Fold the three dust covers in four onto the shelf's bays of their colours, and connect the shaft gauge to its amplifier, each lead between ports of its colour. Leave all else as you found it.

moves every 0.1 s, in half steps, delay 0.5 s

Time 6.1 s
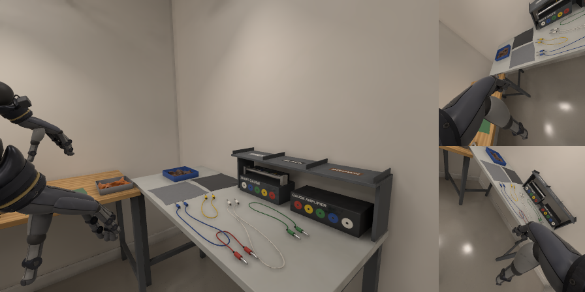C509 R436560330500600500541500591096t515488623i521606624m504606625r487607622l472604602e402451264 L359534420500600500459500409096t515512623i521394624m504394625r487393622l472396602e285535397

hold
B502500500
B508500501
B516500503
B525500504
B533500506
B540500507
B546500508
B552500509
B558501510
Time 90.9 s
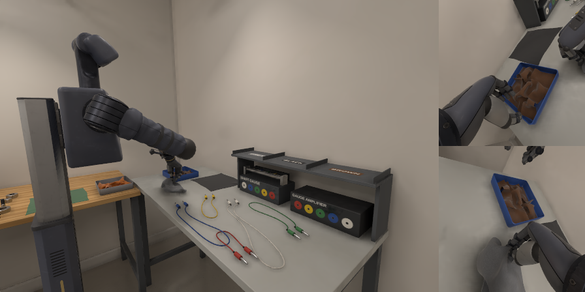C509 R425600553497599486522514597000t510547621i521552626m503556627r487547622l472549609e463539467 L404576609500600500401500487040t515481625i521426626m504425625r488425622l472423609e309512576

Rt504476503i499521501m501514499r498529502l498523501
Rt504467503i499524501m500518499r499528500l501527499
Rt503470502i499518499m500515499r501519499l502517499
Rt501486500i499511498m500511499r502508498l501510499
Rt500496500l501505499
Ri500503500
hold
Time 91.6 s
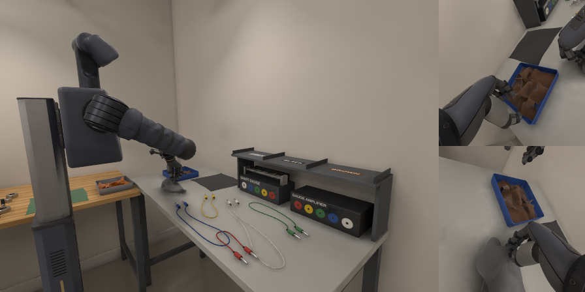C509 R425600553497599486522514597015t514534623i522564627m504565626r486567624l470566611e463539467 L404576609500600500401500487040t515481625i521426626m504425625r488425622l472423609e309512576

hold
hold
hold
R500476500506502498500
R500452500514504495500
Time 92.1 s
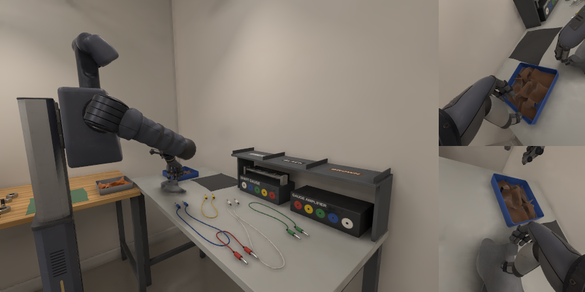C509 R425600553497599486522514597050t515514624i521579625m504579625r488580622l472582609e463539467 L404576609500600500401500487040t515481625i521426626m504425625r488425622l472423609e309512576

R501450499519504494500
R500462494517506495500
R503478492511510498500
R508490488503512500500
R514496477500514500500
R523498466500516500500e521500479
R531498456500516500500
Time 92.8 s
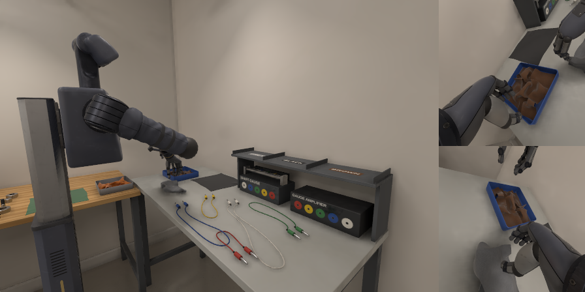C509 R425591554500600497525503597050t515514624i521579625m504579625r488580622l472582609e466538464 L404576609500600500401500487040t515481625i521426626m504425625r488425622l472423609e309512576

R537498448500514500500
R542498442499514501500
R548498436497514500500 L500500500
R549498432499514499500e538498437
R547498429500512500500e536494436
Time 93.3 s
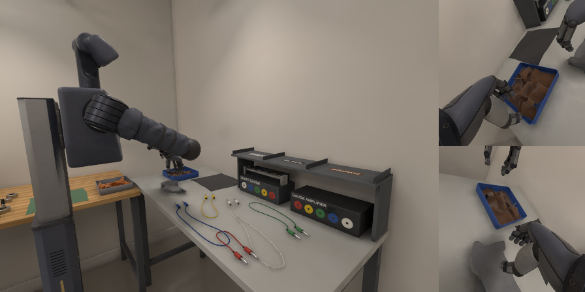C509 R428589549500600500536500593050t515514624i521579625m504579625r488580622l472582609e469539461 L404576609500600500401500487040t515481625i521426626m504425625r488425622l472423609e309512576

R545500430500512500500e532494434
R542502439500510500500
R525502465
R508500488497502500500
hold
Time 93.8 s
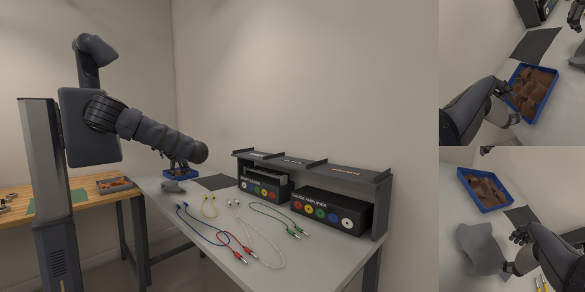C509 R441588531500600500549500587050t515514624i521579625m504579625r488580622l472582609e480539443 L404576610500600500401500487040t515481625i521426626m504425625r488425622l472423609e309512576

hold
hold
hold
R501506501500510500500t500502500r500495500l500495500
R500514503500518500500t500510499i500496500m500498500
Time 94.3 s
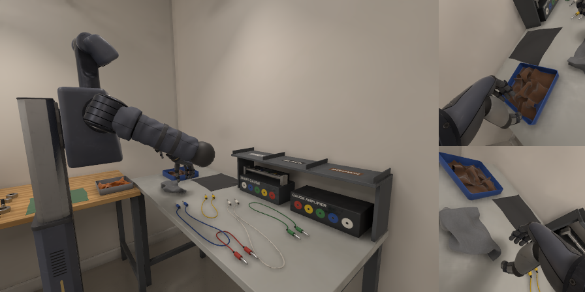C509 R448588521500600500554500584050t515514624i521579625m504579625r488580622l472582609e484539435 L404576609500600500401500487040t515481625i521426626m504425625r488425622l472423609e309512576

R499518501500524500500t500504500i500497500m500497500r500497500l500497500
R501520501500528500500t500507500i500496500m500498500r500498500l500499500
R499522501500530500500t501515497i500491499m500495499
R499524501501530499500t500502500i500498500m500499500
R497524503501530499500t499494500m500499500e477520523
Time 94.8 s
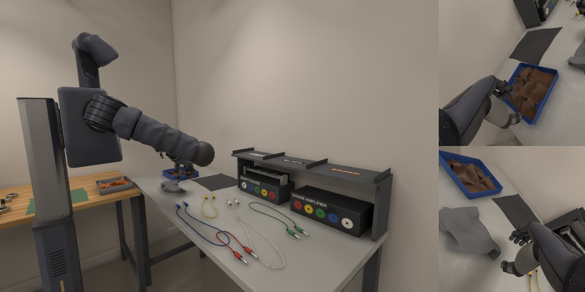C509 R448589521500600499558500582049t515515624i521579625m504579625r488578622l472579609e482541436 L404576609500600500401500487040t515481625i521426626m504425625r488425622l472423609e309512576

R500524503500532500500t499490502m500500501
R497522503500530500500
R497520503500528500500
R499518501500526500500
R501516501500522500500
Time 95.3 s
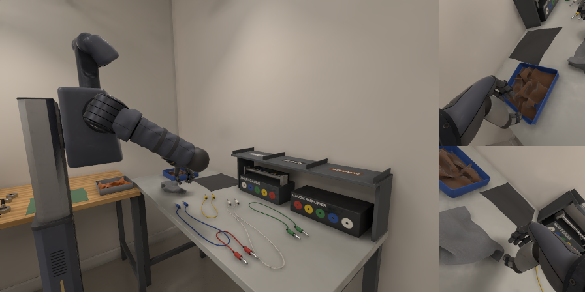C509 R448595522500600500577500564031t516527623i521572625m504575625r488575622l472577609e476547441 L404576609500600500401500487040t515481625i521426626m504425625r488425622l472423609e309512576

R501510501499512499500
hold
R500500500500500500500
hold
hold
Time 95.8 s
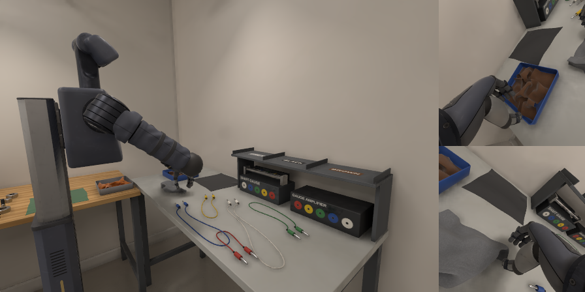C509 R448601522500600500591500541040t515519625i521574625m504575626r488575622l472577609e470552445 L404576609500600500401500487040t515481625i521426626m504425625r488425622l472423609e309512576

R500504500
R500510500
R500516500
R500518500
R500520500
R501520501
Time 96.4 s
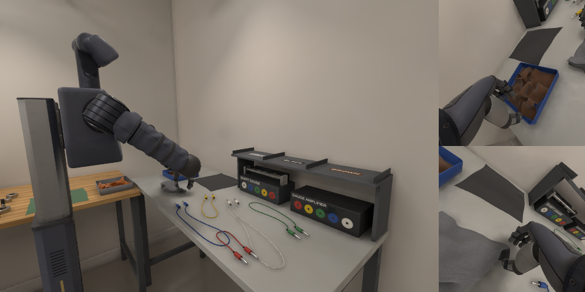C509 R448602523500600500592500538040t515519625i521574625m504575626r488575622l472577609e469553445 L404576609500600500401500487040t515481625i521426626m504425625r488425622l472423609e309512576

R499518501
R499514501e500498503
hold
Rt501501500
hold
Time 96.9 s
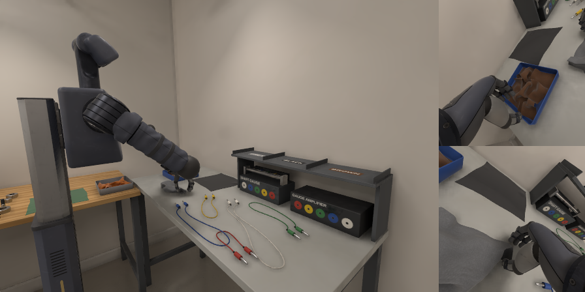C509 R448606523500600499592500538040t515519625i521574625m504575626r488575622l472577609e468554445 L404576609500600500401500487040t515481625i521426626m504425625r488425622l472423609e309512576

hold
Rt501510500i500492500m500491500r500492500l500491500
Rt501513500i500489500m500488500r500488500l500488500
Rt501505499i500497500m500498500r500494500l500494500
Rt501509498i500497499m500499499r500494500l500494500
Rt501512497i500495499m500498499r500495500l500495500
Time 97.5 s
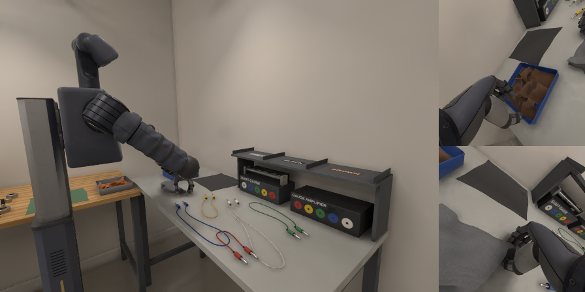C509 R448608523500600500592500538040t514518625i521574625m504574625r488575622l472577609e468554445 L404576609500600500401500487040t515481625i521426626m504425625r488425622l472423609e309512576

R501504499t501512498
hold
Rt500504499m500498499
Rt500508497i500495498m500496499r500499500l500499500
Rt501509497i500494498r500498500l500498500
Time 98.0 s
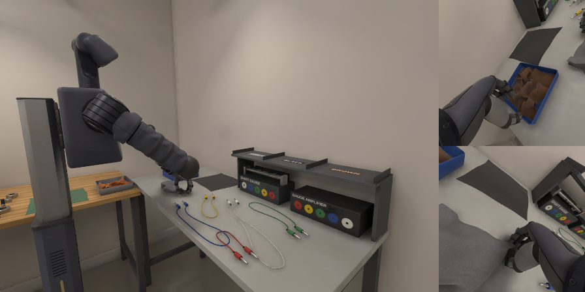C509 R448608523500600500592500538023t515528624i521566625m504567625r488564622l472566609e468554445 L404576609500600500401500487040t515481625i521426626m504425625r488425622l472423609e309512576

Rm500497500
Ri500497500m500498500
Rt500503499r500499500l500499500
Rt500504499i499497500m500498500r500498500l500498500
Ri499496499
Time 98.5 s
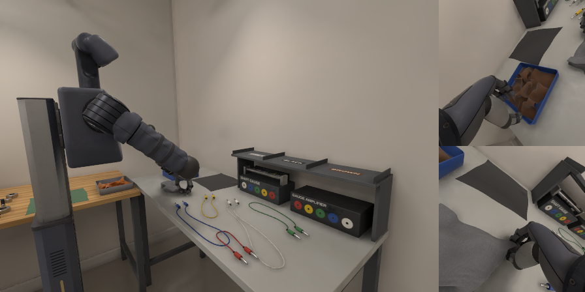C509 R448608523500600500592500538003t516542621i521558623m504561624r488560622l472562609e468554445 L404576609500600500401500487040t515481625i521426626m504425625r488425622l472423609e309512576

Rt500505499m500498500r500498500l501498500
Ri500495499m500498500r500498500
Rt501506498l500498500
Ri500494499m500498500r500498500l500498500
R500500500t501507498i500494498l500498500
R500486500500498500500i500494498m500498500 L500500497500502500500
R501472501500496500500i500493498m500498499r500499500l500499500 L502500496500504500500
R500462503500494500500t501508497m500497499r500498500l500499500 L503500495500506500500
R499460501500494500500l500498500 L503498495500506500500
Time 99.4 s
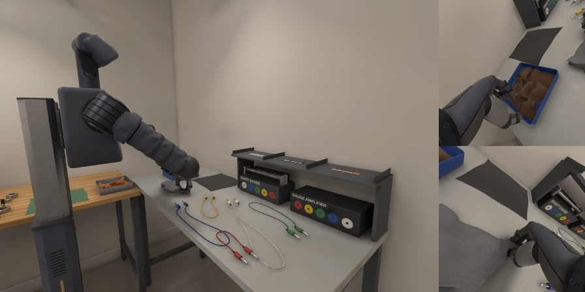C509 R448608523500600500592500538000t516545621i521556624m504556624r488555622l472557609e468554445 L404576609500600500401500487040t515481625i521426626m504425625r488425622l472423609e309512576

R498456504500494500500i499492497 L503498495500506500500
R498454507500494500500m501497499 L505500493500506500500
R498454507500492500500 L505500493501508499500
R501452507501492499500m500497499e515474511 L505500493500508497500
R500450506502488496500 L505500493499510496500
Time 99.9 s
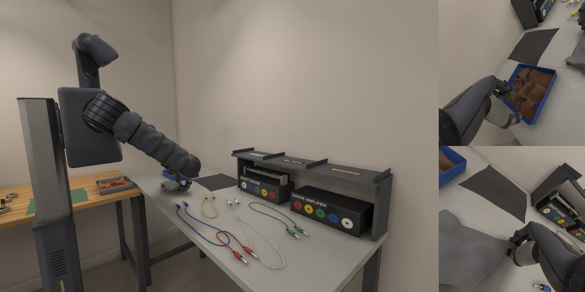C509 R448601523500600500591500542000t516545622i522556625m504556624r488552622l472555609e470552446 L404576608499600500400499491040t515481625i521426626m504425625r488425622l472423609e310513576

R498448507503484495500 L505500493499514493500
R497448508504482496500t501509497 L502498490498516491500
R495446510504480496500 L501498489498516491500
R497444511505480493500r500499500 L502496490499514490500
R495444512505480493500e517466507 L502494490499514490500
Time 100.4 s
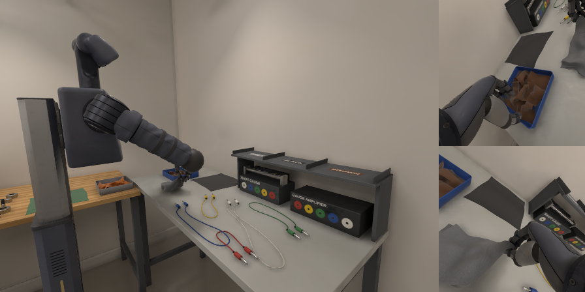C509 R447588525502600501587498549000t516545622i521556625m504555625r488552622l472554609e473546448 L406576607501600500400501498040t515481625i521426626m504425625r488425622l472423609e310513576

R496444514506480495500m501496498l500499500e518464505 L501494489499516490500
R498444513506480495500e517468501 L502494487499516490500
R499444511506480495500e516468500 L502496487498516491500
R501444510506480495500 L502494487498516491500
R502442509506480492500 L504496486499516490500
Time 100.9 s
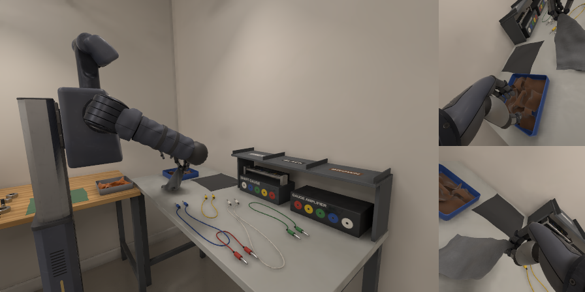C509 R446574528506600505577492563000t516546622i521556625m504555625r488551622l472554609e477539449 L407575604510599498401510513040t515481625i521426626m504425625r488425622l472423609e310514576

R502442506507482493500 L504496483499516490500
R503442503510484494500 L505496485496514490500
R506444500512488492500t501509496 L505496488495512491500
R507444499513490494500e518470487 L506496486495510491500
R507444499513488494500i499492497 L505496485495510491500e505500503
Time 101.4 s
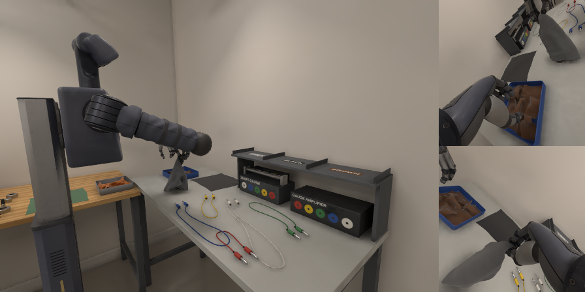C509 R447558532511599512563484576000t516546622i521556625m505555625r488551622l472553609e482530449 L408573601518598495406519527040t515481625i521426626m504425625r488425622l472423609e309514575

R509446498512488492500 L505496485496512493500
R507448496512490492500 L506494486496510493500
R509452495513490494500 L507498483496510493500
R509452495512490495500 L507496483496510493500
R510454496510490494500 L508496485496510493500
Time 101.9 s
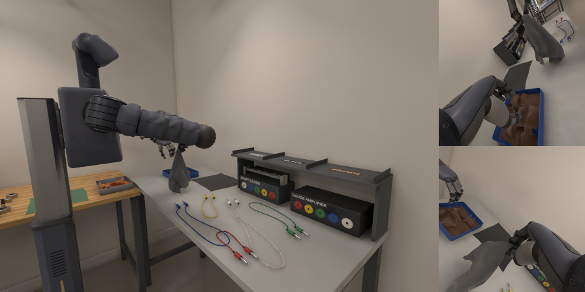C509 R448543532515596525552471581000t515546622i521556625m505555625r488551622l472553609e486522446 L409572596526596488411528537040t515481625i521426626m504425625r488425622l472423609e310516576

R510456496510492494500 L509498486496508493500
R510460496510492494500 L506498486496508493500
R510462496510492496500 L505496488498508494500
R509464495510492496500e510482478 L505496488498508494500
R510466494509494495500 L505498488498508494500
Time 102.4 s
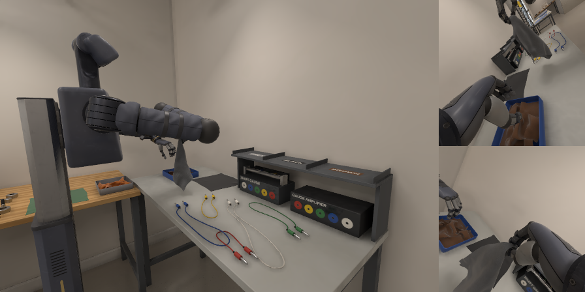C509 R451530532518592536542460581000t515545622i521556625m505555625r488551622l472553609e489518441 L411571592531593483417535544040t515481625i521426626m504425625r488425622l472423609e312518576

R507478496
L500500497
hold
hold
hold
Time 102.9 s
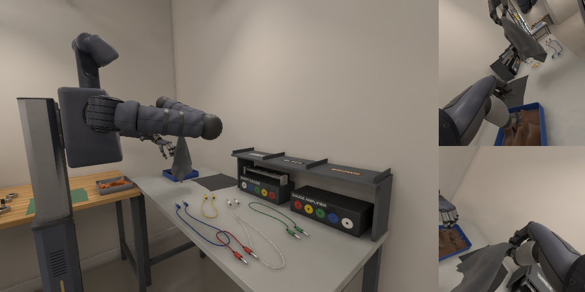C509 R453519531520587545534451580000t515545622i521556625m505555625r488551622l472553609e492514436 L413570589535591478423541549040t515481625i521426626m504425625r488425622l472423609e313520576

hold
hold
hold
hold
hold
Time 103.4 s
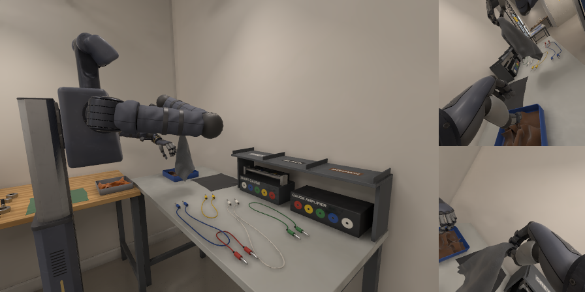C509 R454518531520587546534450580000t515545622i521556625m505555625r488551622l472553609e492513435 L413570588535591477424542549040t515481625i521426626m504425625r488425622l472423609e313520576

hold
hold
hold
hold
hold
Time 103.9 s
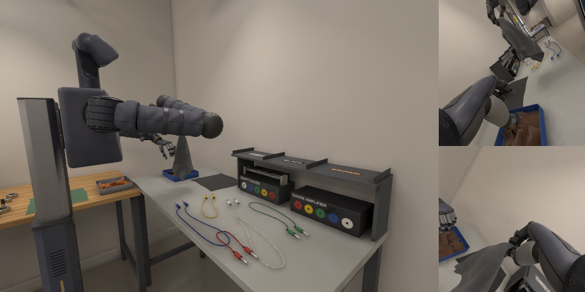C509 R454518531520587546534450580000t515545622i521556625m505555625r488551622l472553609e492513435 L413570588535591477424542549040t515481625i521426626m504425625r488425622l472423609e313520576

hold
hold
hold
hold
hold
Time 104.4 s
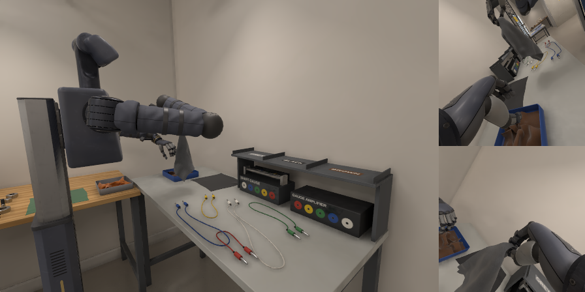C509 R454518531520587546534450580000t515545622i521556625m505555625r488551622l472553609e492513435 L413570588535591477424542549040t515481625i521426626m504425625r488425622l472423609e313520576

hold
hold
hold
hold
hold
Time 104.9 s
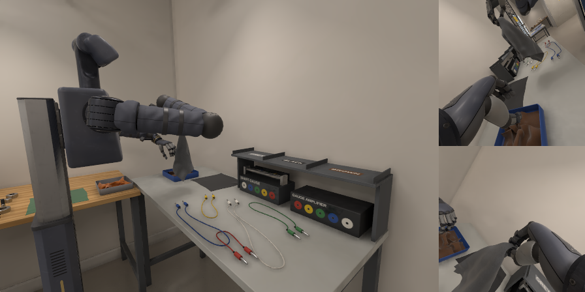C509 R454518531520587546534450580000t515545622i521556625m505555625r488551622l472553609e492513435 L413570588535591477424542549040t515481625i521426626m504425625r488425622l472423609e313520576

hold
hold
hold
hold
hold
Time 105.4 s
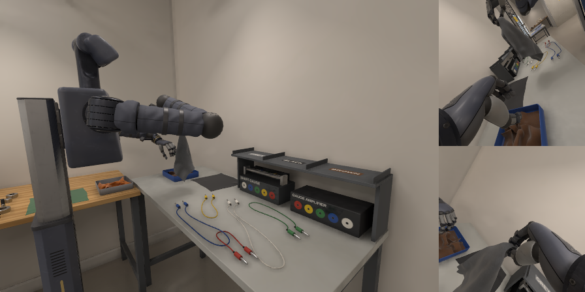C509 R454518531520587546534450580000t515545622i521556625m505555625r488551622l472553609e492513435 L413570588535591477424542549040t515481625i521426626m504425625r488425622l472423609e313520576

hold
L504500496492496500500
L507502493484492500500
L510502491480492502500
L510502491480492502500
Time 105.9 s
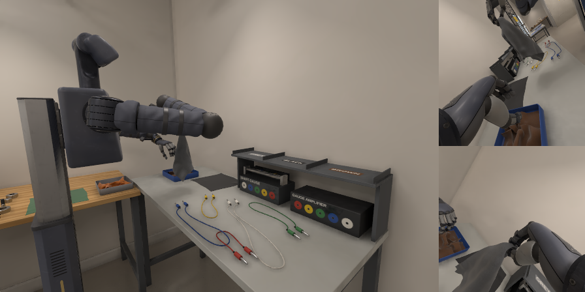C509 R454518531520587546534450580000t515545622i521556625m505555625r488551622l472553609e492513435 L413570588535591477424542549040t515481625i521426626m504425625r488425622l472423609e313520576

L511500488479490503500
L509498486479488503500
L509498486477488501500
L509500486474488501500
L509500486473488503500e500518494
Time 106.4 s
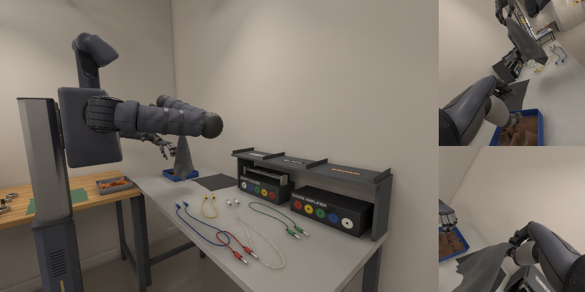C509 R454518531520587546534450580000t515545622i521556625m505555625r488551622l472553609e492513435 L415571586536587467421547539040t515481625i521426626m504425625r488425622l472423609e314522576

L509500486473488503500e498522491
L508500485473488503500e496524490
L509500486473488503500e495524488
L509500486472486501500e495530486
L511500485472486501500e494528484
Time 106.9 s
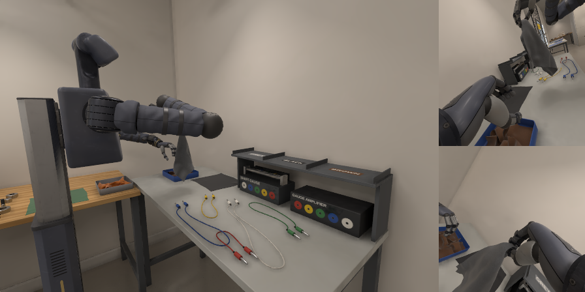C509 R454518531520587546534450580000t515545622i521556625m505555625r488551622l472553609e492513435 L418570582538579453416551518040t515481625i521426626m504425625r488425622l472423609e314525575

L509500484471486504500e494528484
L511500482471486504500e493528483
L511502482470486502500e493530483
L511500482470486502500e494530481
L511502482470486502500e493532477
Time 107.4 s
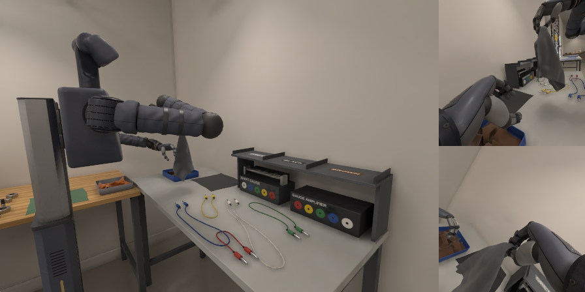C509 R454518531520587546534450580000t515545622i521556625m505555625r488551622l472553609e492513435 L421570578543566438414551495040t515481625i521426626m504425625r488425622l472423609e313532572

L511502482472486501500e493532477
L510502481472486501500e492532475
L508502479470486502500e492532473
L510502481471488504500e493532471
L508504482473488503500e495532470
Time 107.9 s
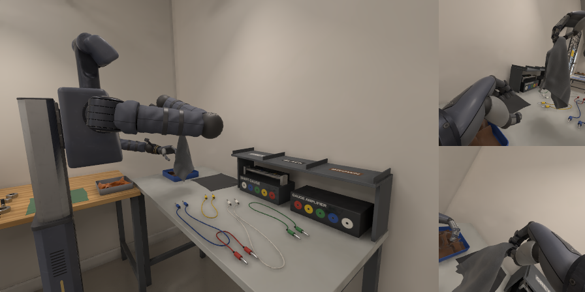C509 R454518531520587546534450580000t515545622i521556625m505555625r488551622l472553609e492513435 L424569573550549429415544470040t515481625i521426626m504425625r488425622l472423609e311540567

L509502484473488503500e493532468
L509500484473486503500e493530468
L509500484474488501500e495528470
L507500483474488501500e495526470
L508500485476488503500e496526469
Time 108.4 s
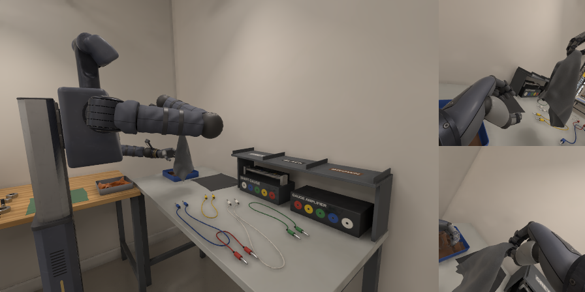C509 R454518531520587546534450580000t515545622i521556625m505555625r488551622l472553609e492513435 L426569568558532425419533452040t515481625i521426626m504425625r488425622l472423609e310547561

L508500485477490501500e496524469
L508502485477490501500e498524470
L506504486479490503500e498522470
L508500488480490502500e499520472
L508498488484492500500
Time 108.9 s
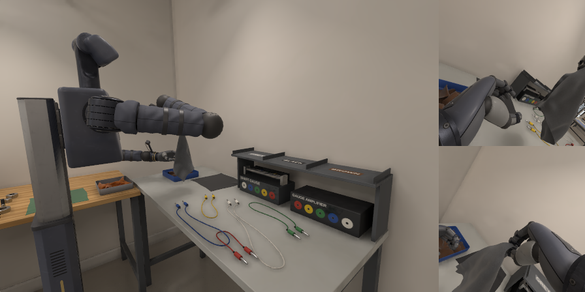C509 R454518531520587546534450580000t515545622i521556625m505555625r488551622l472553609e492513435 L429569564567513427426515435040t515481625i521426626m504425625r488425622l472423609e308556551

L505500490490496501500
L502500496
hold
hold
L499500490500494500500
